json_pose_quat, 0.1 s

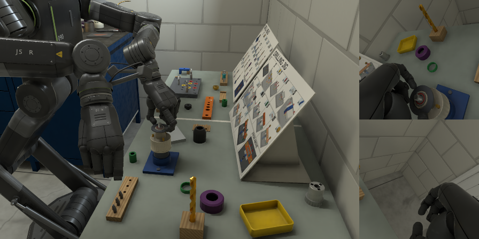R 402 -529 972, 0 0 -100, 42 -91 0, 5, tips 17 32 106, 18 61 108, 6 44 74, -10 40 66, -21 39 60. L 438 -248 918, -1 -1 -100, -76 65 0, 28, tips 16 -18 107, 16 -77 108, 6 -44 65, -10 -42 58, -22 -41 52. Base. Camera 589 -980 1334, -12 88 -46, 99 13 -1
{"right": {"position": [0.402, -0.529, 0.972], "rotation": [0.000, -0.977, -0.213, 0.000], "gripper": 0.005, "thumb": [0.017, 0.032, 0.106], "index": [0.018, 0.061, 0.108], "middle": [0.006, 0.044, 0.074], "ring": [-0.010, 0.040, 0.066], "little": [-0.021, 0.039, 0.060]}, "left": {"position": [0.438, -0.248, 0.918], "rotation": [0.003, 0.421, -0.907, 0.001], "gripper": 0.028, "thumb": [0.016, -0.018, 0.107], "index": [0.016, -0.077, 0.108], "middle": [0.006, -0.044, 0.065], "ring": [-0.010, -0.042, 0.058], "little": [-0.022, -0.041, 0.052]}, "base": [0.000, 0.000, 0.000]}

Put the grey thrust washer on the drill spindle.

{"right": {"index": [0.018, 0.062, 0.108], "middle": [0.006, 0.044, 0.073], "ring": [-0.010, 0.041, 0.065]}, "left": {"position": [0.437, -0.248, 0.915], "gripper": 0.012, "thumb": [0.016, -0.022, 0.106], "index": [0.017, -0.072, 0.106], "little": [-0.021, -0.041, 0.053]}}
